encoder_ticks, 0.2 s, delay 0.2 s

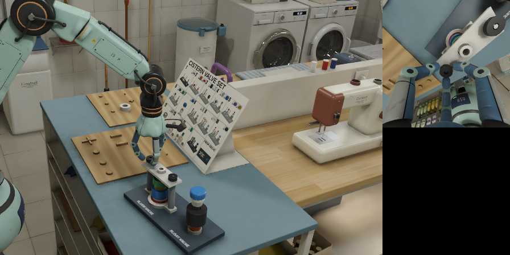R joints 14 20 102 2 52 136, 464 -115 152, 0 0 -100, -87 -49 0, 32, tips 0 -24 147, 21 12 147, -21 12 146. Torso joints 300. Base. Camera 73 -1218 902, 37 79 -48, 92 -39 6
2206,2278,3211,2068,2635,3594,32,0,-24,147,21,12,147,-21,12,146,300,0,0,2048

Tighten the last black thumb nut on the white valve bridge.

2207,2275,3214,2070,2633,3055,32,0,-24,147,21,12,147,-20,12,146,300,0,0,2048
